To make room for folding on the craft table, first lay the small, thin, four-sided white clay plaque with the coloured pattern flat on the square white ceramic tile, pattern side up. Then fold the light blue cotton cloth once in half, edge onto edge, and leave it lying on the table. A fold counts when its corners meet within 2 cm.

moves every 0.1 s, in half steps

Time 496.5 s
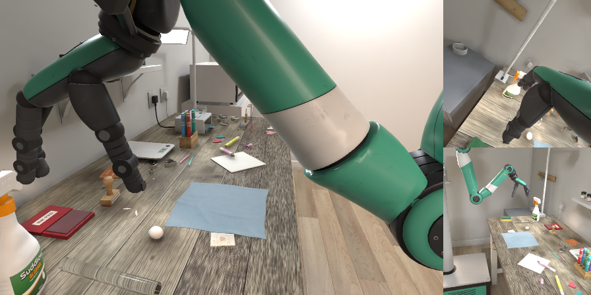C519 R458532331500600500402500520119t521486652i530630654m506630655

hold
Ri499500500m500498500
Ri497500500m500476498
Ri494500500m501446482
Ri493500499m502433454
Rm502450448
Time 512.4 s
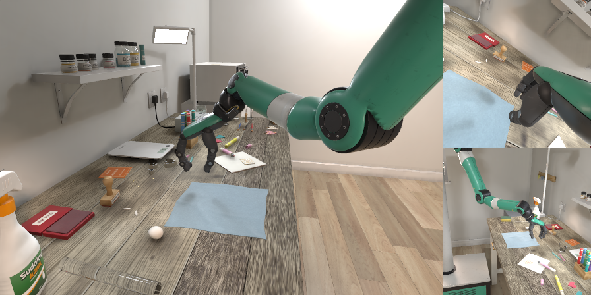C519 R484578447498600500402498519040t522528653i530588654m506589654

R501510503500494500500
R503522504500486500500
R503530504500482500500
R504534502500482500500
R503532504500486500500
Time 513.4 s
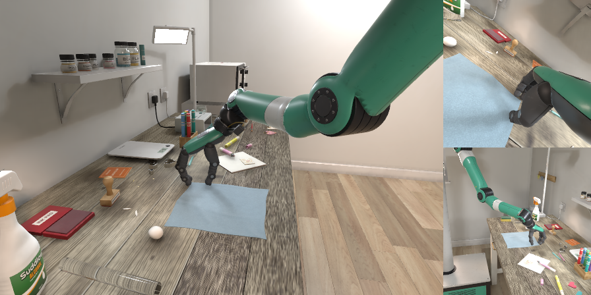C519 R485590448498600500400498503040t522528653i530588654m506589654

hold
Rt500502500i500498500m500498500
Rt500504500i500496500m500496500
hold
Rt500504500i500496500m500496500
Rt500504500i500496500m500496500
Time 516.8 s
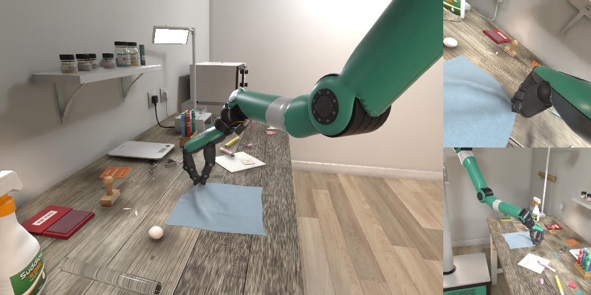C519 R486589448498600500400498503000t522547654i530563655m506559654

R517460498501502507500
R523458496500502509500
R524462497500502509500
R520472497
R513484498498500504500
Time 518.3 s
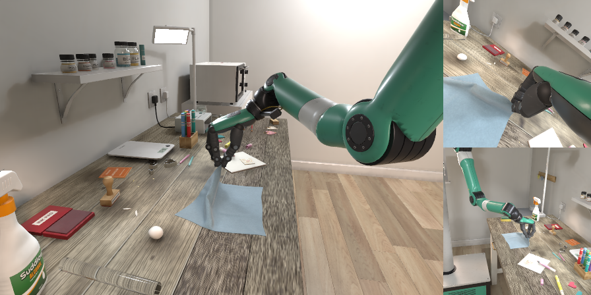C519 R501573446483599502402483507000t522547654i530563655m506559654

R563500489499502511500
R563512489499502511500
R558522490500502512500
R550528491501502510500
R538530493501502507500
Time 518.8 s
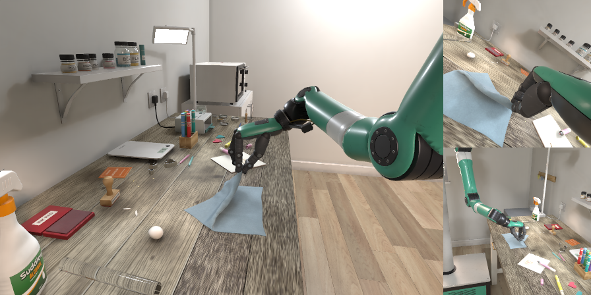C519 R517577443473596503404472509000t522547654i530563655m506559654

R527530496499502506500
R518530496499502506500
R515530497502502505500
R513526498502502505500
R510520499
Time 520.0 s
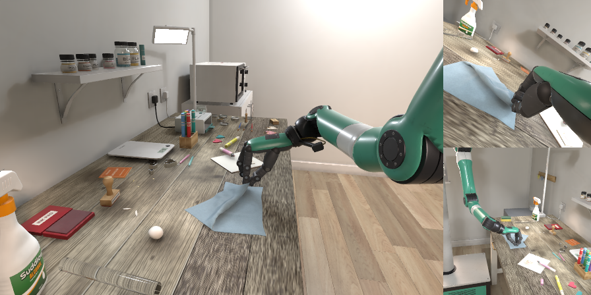C519 R523586442467594504406466511000t521547654i530565655m506561653

Rt500490499i500515500m500514500
Rt500487500i500518501m500517501
Ri500514499m500512500
Rt500495500i500505499m500507501
Rt500499500i500499499
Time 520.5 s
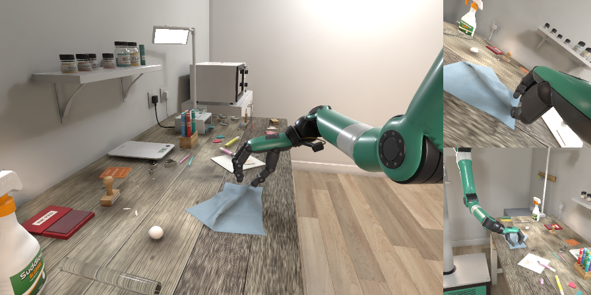C519 R523586442467594504406466511025t521535653i530581655m506580655

hold
hold
R500490500t500495500i500505500m500506500
R501478498t500492500i500508500m500508500
R497462494500502500500t500493500
R489452487498504499500
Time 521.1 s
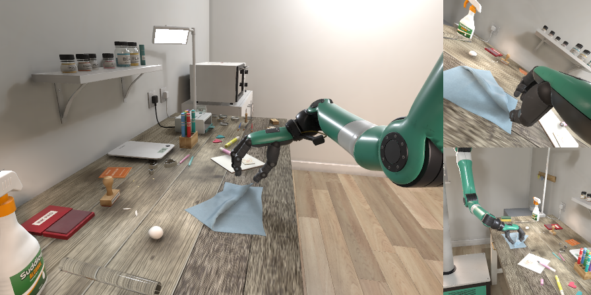C519 R522580441467594504406467512039t521528653i530587655m505588655

R473462474496514495500
R459478466494526490500
R446486457493532487500
R441488454493534487500
R438492450493534487500
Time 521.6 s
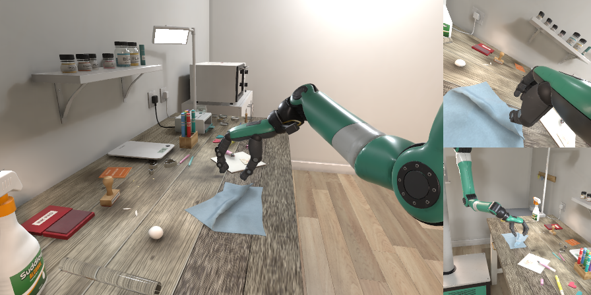C519 R510575431479598505410478538040t521528653i530588655m505588655

R438496450494534490500
R439502453494534490500
R439506453493534487500
R439508453493532487500
R441510454494532490500
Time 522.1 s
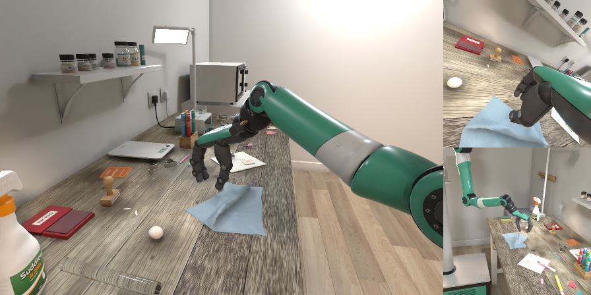C519 R495576419492600504423491563040t521528653i530588655m505588655

R449512461496528491500
R458510468497522494500
R471506478496516495500
R483504486497510496500
R490502493
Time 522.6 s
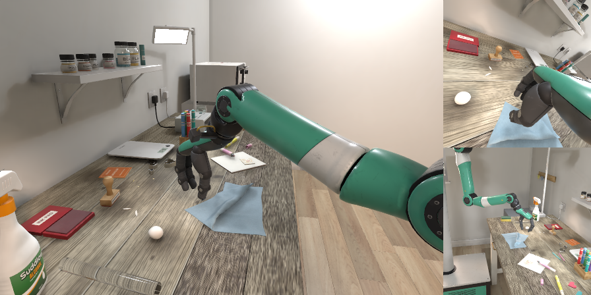C519 R485578411499600502437498577040t521528653i530588655m505588655

R496500498
hold
hold
R500508500
R500520500
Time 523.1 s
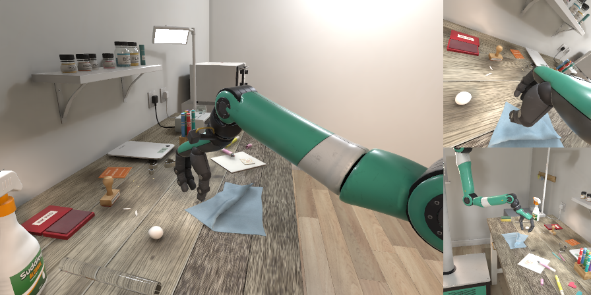C519 R485580411499600502437498577040t521528653i530588655m505588655

R500536500500502500500
R500548500
R500542500
R500528500
R501518498
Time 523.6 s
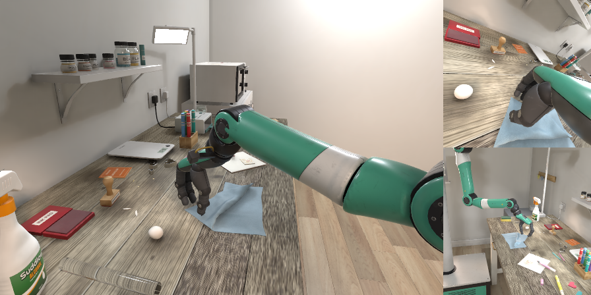C519 R485589411499600501437498578040t521528653i530588655m505588655

R500512500
R500508500
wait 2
Rt500506500i500495500m500494500
hold
Ri500495500m500494500
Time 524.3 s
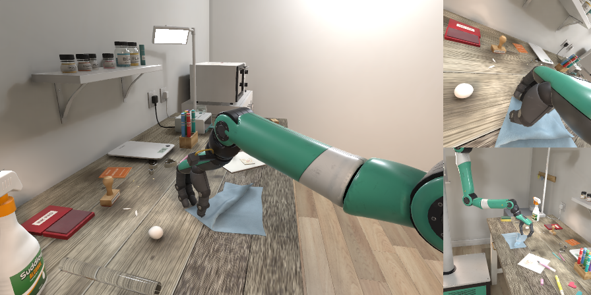C519 R485590411499600501437498578035t521529653i530585655m506584655

Rt500506500i500494500m500494500
Ri500495500m500494500
Rt500506500i500494500m500494500
Rt500507500i500494500m500494500
Rt501508500i500494500m500494500
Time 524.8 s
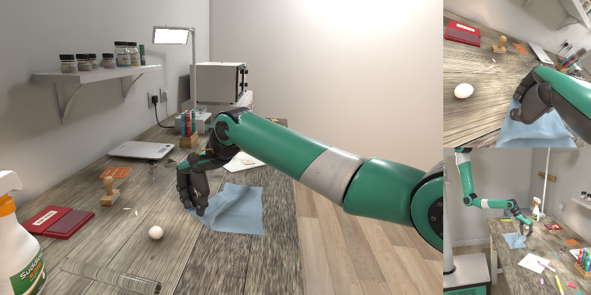C519 R485590411499600501437499578023t521533654i530577655m506576655

Rt501508499i500494500m500494500
Rt501509499i500494500m500494500
Rt500509499i500494500m500494500
Ri500494500m500494500
Rt500507499i500493499m500494499
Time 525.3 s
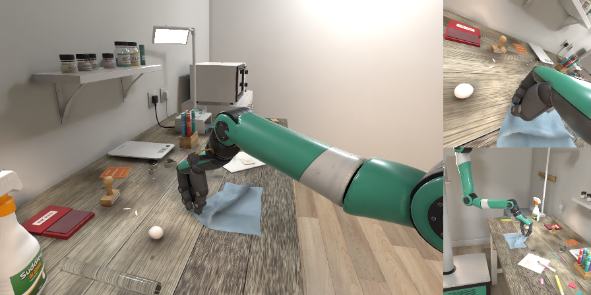C519 R485590411499600501437498578005t521542654i530568655m506566655

Rt500507499i500493499m500494499
hold
Rt500506500
Rt500507499i500497499
Rt500508499
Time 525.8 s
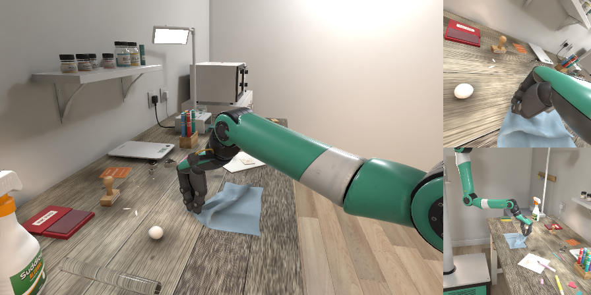C519 R485590411499600501437498578000t521545654i530564655m505561654

Rt500509499
Rt501510497i500494498m500498499
Rt502517494i499489496m501496498
Rt503522492i499484494m501494497
Ri499485494
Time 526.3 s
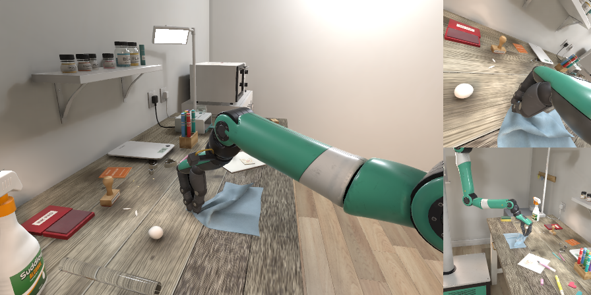C519 R485590411499600501437498578000t521547654i531562655m506560654

hold
hold
hold
R503500499502498501500
R506492497502494501500
R510480494503488504500
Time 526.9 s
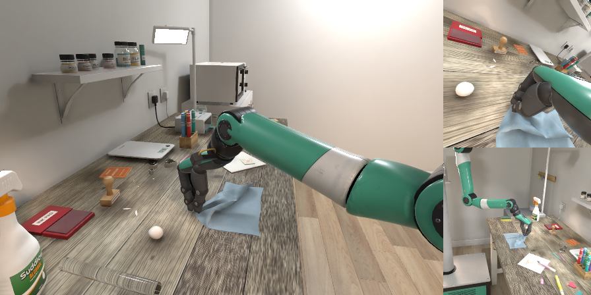C519 R486589410498600502435497576000t521547654i531562655m506560654

R512470491506484506500
R517468489506484506500
R518472487506484506500
R515480490504486505500
R510486494501492503500
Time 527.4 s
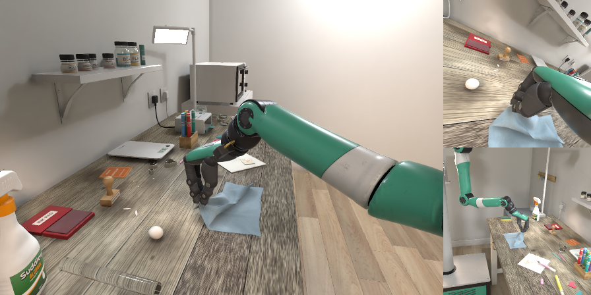C519 R490582408493600507426490566000t521547654i531562655m506560654

hold
hold
R500500500500500500500
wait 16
R505496496502496501500
R511492492502494501500
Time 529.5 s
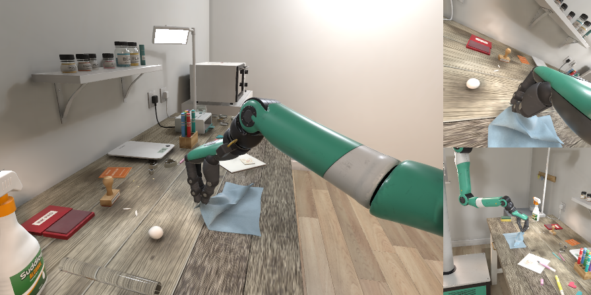C519 R491581407492599507424489564000t521547654i531562655m506560654

R524486486503490504500
R534484480505484507500
R542484473505478507500
R547488469504476509500
R552496467506476510500
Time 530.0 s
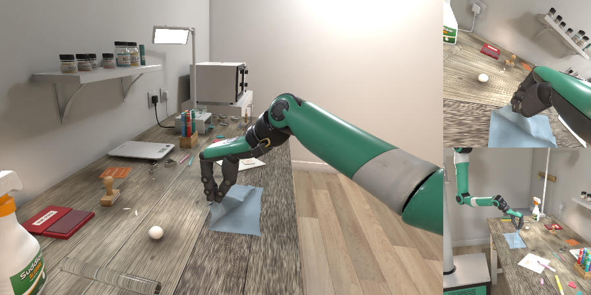C519 R500577401484598509416482550000t521547654i531561655m506560654

R554504468504476509500
R549514469504474509500
R544520474503474511500
R535524478502478508500
R526524487501482507500
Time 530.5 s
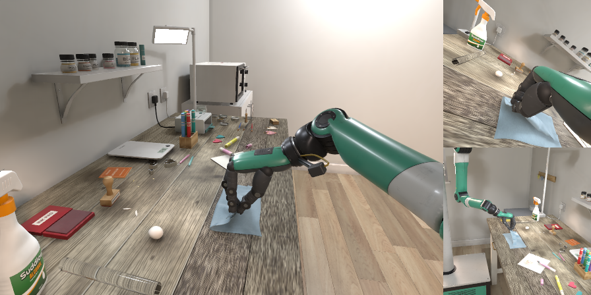C519 R511580394473596509409472531000t521547654i531561655m506560654

R519526490501484507500
R515524492502484505500
R510520494500488504500
R506512497499492502500
R503506499500496500500
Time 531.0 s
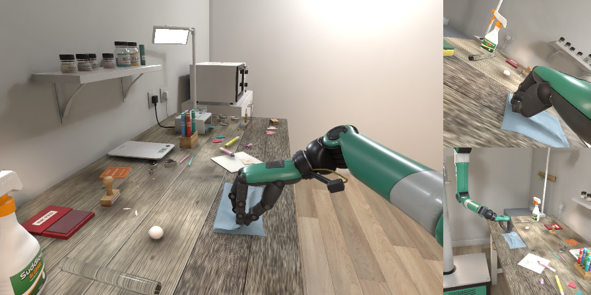C519 R515586391466594506408466517000t521547654i531561655m506560654

hold
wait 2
Rt502518493i498490496m500497498
Rt502506497i498501499m500507500
Rt501493499i499514500m500514500
Rt501488500i499517500m500514500
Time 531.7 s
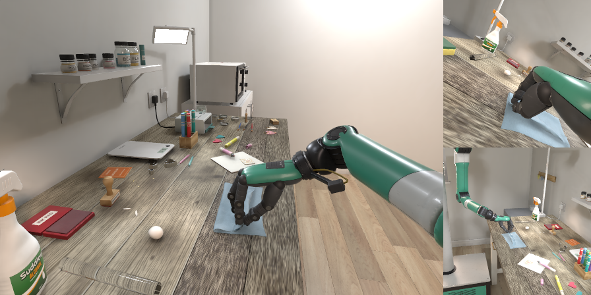C519 R515586391466594506408466517000t520548653i530564655m506563653

Rt501485501i500518500m500516501
Rt500491500i500509500m500509501
Rt500497500
Ri500499500
Rt500501500
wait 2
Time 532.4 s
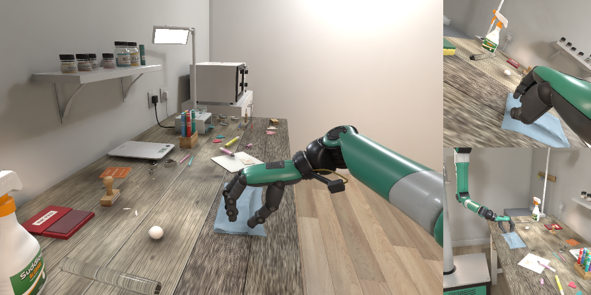C519 R515586391466594506408466517024t521535653i530580655m506580654

R501492498t500505500i500495500m500495500
R502482501
R500470509i500495500m500495500
R496464520498498495500t500504500i500495500m500495500
R490472535498496483500t500504500i500495500
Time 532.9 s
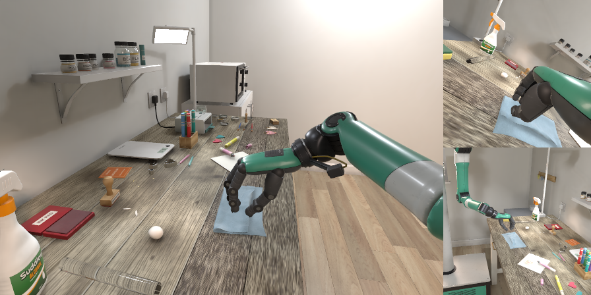C519 R515580394470595505406469516012t522541653i530574655m506573655

R482488549496496473500t500504500
R476498557495494468500t500502499i500498499
R473500563495494468500t500507498i500495498m500497499
R472500564495496468500t500501500i500499500m500499500
R474502561495496468500t500504499i500497499m500498499
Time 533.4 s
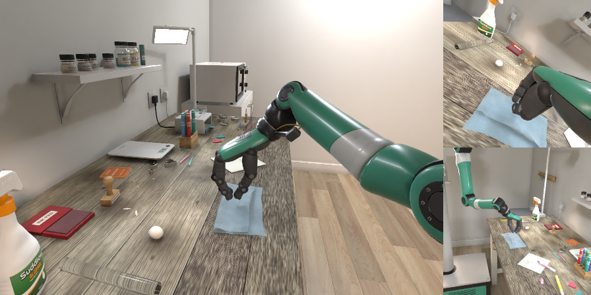C519 R509580410500600500401500513002t522547652i530569654m506570654

R480506549496496473500t501507498i500496499m500498499
R486512534498496483500t500498501i500502501m500501501
R492526519499498493500m500502501
R496534511501500498500
R497530505
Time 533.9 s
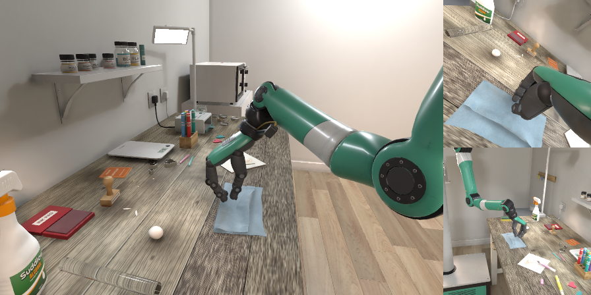C519 R507585417511599498401511510005t522545653i530570655m506571655

R499524502
R500518500
R500514500
R500508500
hold
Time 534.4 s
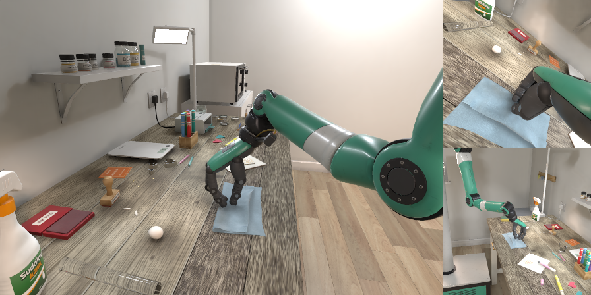C519 R507590417511599499401511510005t522545653i530571655m506571654

Ri500501500
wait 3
R500504500i500501500
hold
hold
R505504498501500503500t500497500i500505500m500504500
R513504498502500505500t500492500i500512500m500510500
R520502497501500507500t500486500i500519500m500518500
R525502496501500507500t500483500i500524499m500523499
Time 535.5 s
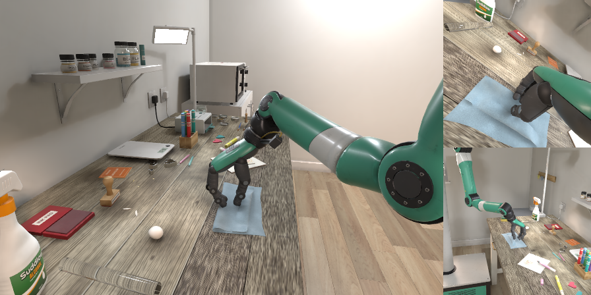C519 R509590417508600499401508510016t522540653i530577654m506577654

R528502495502500505500t500482500i499528499m501527499
R529502497500500504500t500482500i499529498m501528498
R527502496t500481500i499528497m501528497
R527502496500500500500t500480500i500526496m500526496
R524500497500500500500t500478499i501510501m500525496
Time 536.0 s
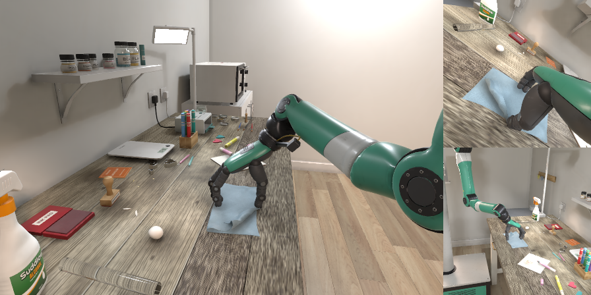C519 R517590416503600500401503511092t521510654i529623651m507621651

R521500500t500485500i501499504m500512500
R512500500500500500500t500493500i501492504m499494504
Ri500494502m499486505
Ri500496501
Ri500497501m500493502
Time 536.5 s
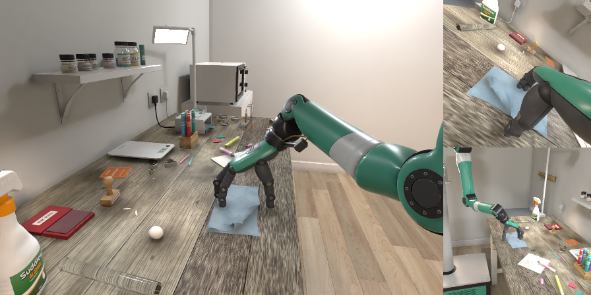C519 R519590416502600500401502510105t521496653i530620654m506624654

Ri500499500m500495501
Rm500495501
hold
Ri500501500
Rm500497501
R501502498t500504500i500494500m500494500
R501496498t500510500i500488500m500489500
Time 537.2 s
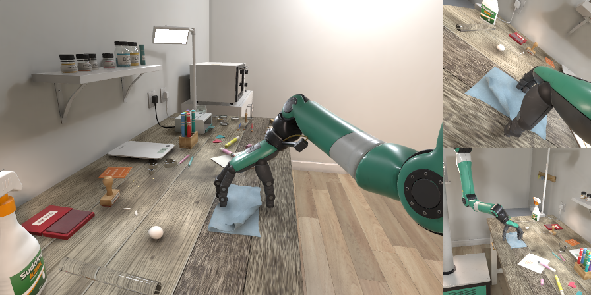C519 R519590416502600500401502510098t521498654i530616655m506617655

R501490498t500511500i500488500m500488500
R500484500t500510500i500488500m500488500
R500484500t500510500i500488500m500488500
R498484499t500510500i500488500m500488500
R496484498t500509500i500488500m500488500
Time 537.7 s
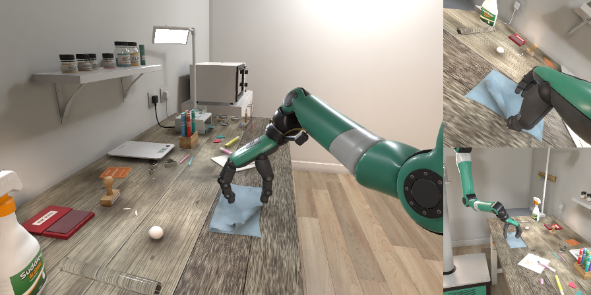C519 R519586416503600500401503511062t522515654i530597655m506597655

R495484497t500509500i500488500m500488500
R493486496500502500500t500509500i500488500m500488500
R490490493500504500500t500510500i500488500m500488500
R489492492498508499500t500510500i500488500m500488500
R487492491499510497500t500511500i500495500m500494500
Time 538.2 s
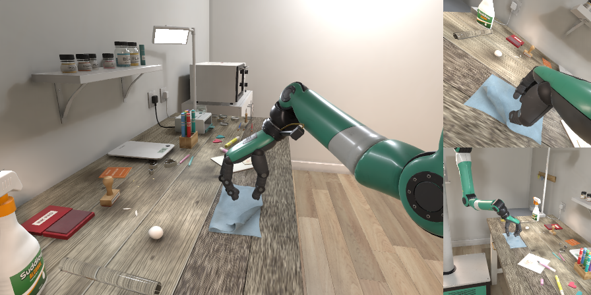C519 R517583414503600499401503515030t522528654i530578655m506579655

R484494491501510498500t500512500i500495500m500495500
R484494491500510500500t500502500m500498500
R485496490498510499500t500505499i500494499m500496499
R484498487499510497500t500504500i500499500m500499500
R483496489501510498500t500506499i500497499m500498499
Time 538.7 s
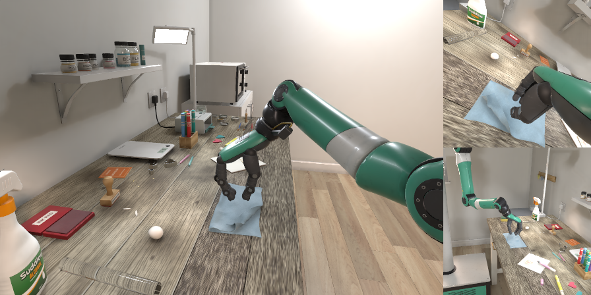C519 R512582411505600499403505524016t522538653i530574654m506575654

R483496489501508498500t501511497i500495498m500497499
R483496489498508499500t500501500i500501500m500501500
R483496489498510499500t500499501i500503501
R482496490501510498500
R483500489501512498500
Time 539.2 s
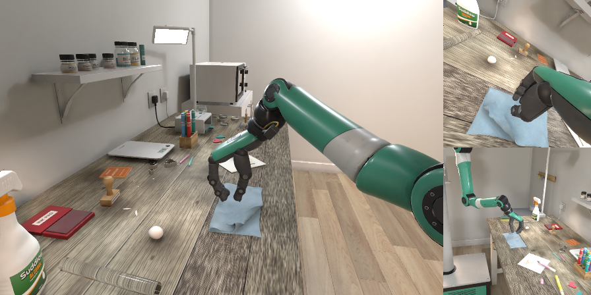C519 R508581409507600498406507532014t522540653i530574654m506575654

R485502490498512499500
R489502492498510499500
R491502495501508498500
R492506493
R491508495500500500500
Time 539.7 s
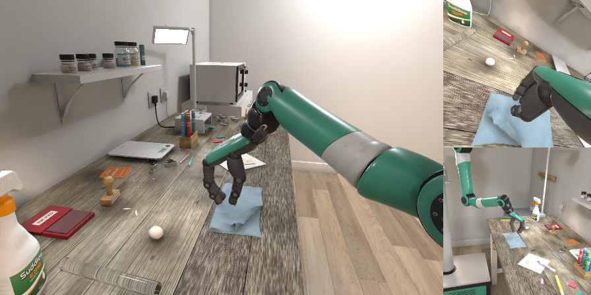C519 R505582406508600497409509540014t522540654i530575655m506575654

R495510497
R496510498
R497512496
R496512498
R498512499
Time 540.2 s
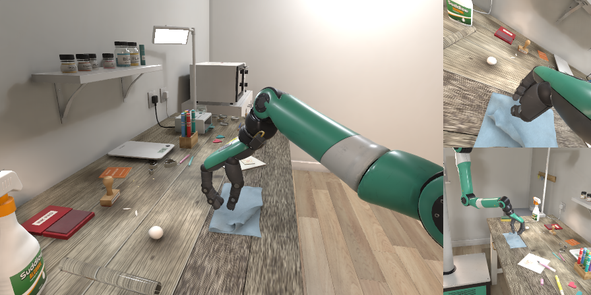C519 R504585405508600497409509540014t522540654i530575655m506575654

R500512500
R500516500
R500518500
R500518500
R500514500
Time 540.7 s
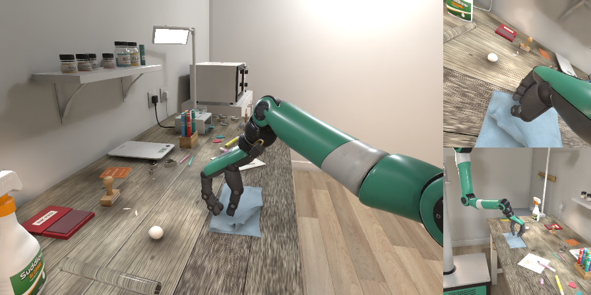C519 R504590406508600497409509540014t522540654i530575655m506575654

hold
hold
R501504498i500501500
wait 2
R506504497500500500500t500495500i500507500m500505500
R510504494501500503500t500490500i500514500m500511500
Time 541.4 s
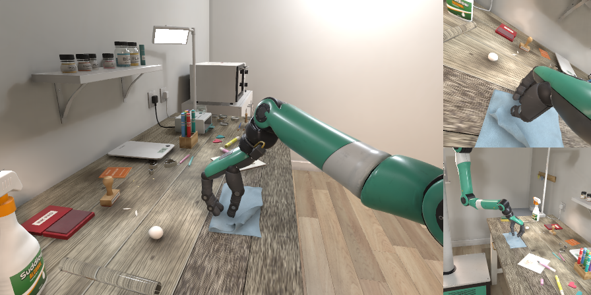C519 R505590405507600497409508540019t522538654i530577654m506578654

R518504492502500505500t500485500i500521500m500516500
R524504490502500505500t500482500i500527500m500522500
R525502488503500504500t500481499i500531498m500526499
R525504488t500481500i500531497m500529498
R525504488500500500500t500481500i500529496m500529497
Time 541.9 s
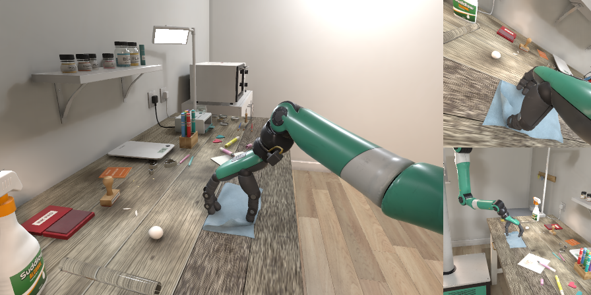C519 R510590403503600499408503540076t522514653i530614653m506608653

R525502488500500500500t500482500i500512500m500529496
R521502491500500500500t500487500i500499503m500521498
R515500494i500492504m500508500
R506500497500500500500m500490504
R503500499i500495501m500485504
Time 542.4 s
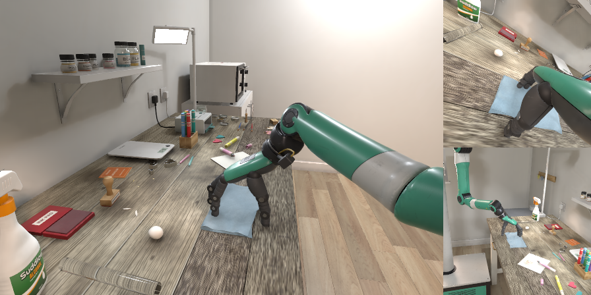C519 R514590401502600499408502540112t521496654i530622654m506633652

Rm500487503
Ri500497500m500491501
Ri500499500m500493501
Ri500501500m500494501
Rm500495501
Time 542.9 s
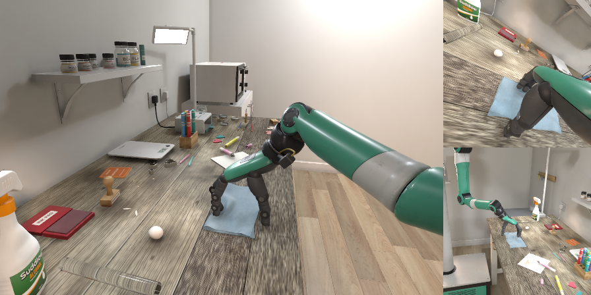C519 R514590401502600500408502540103t522495654i530620655m506619654

hold
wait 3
R501494498m500498501
R499482497
R495460493m500501500
R490444485500500500500m500503499
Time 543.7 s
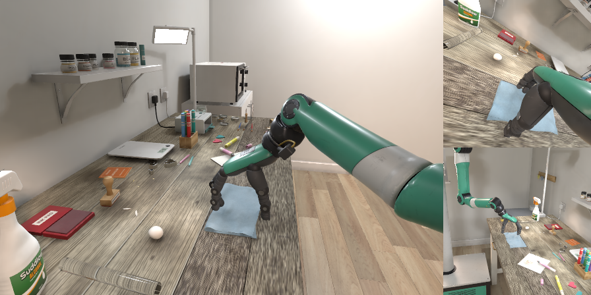C519 R514585400502600499408502540102t522495654i530620655m506617655

R480438466500500504500
R469440449502500508500
R465442440504500509500
R462442436503500511500
R461442433503500511500
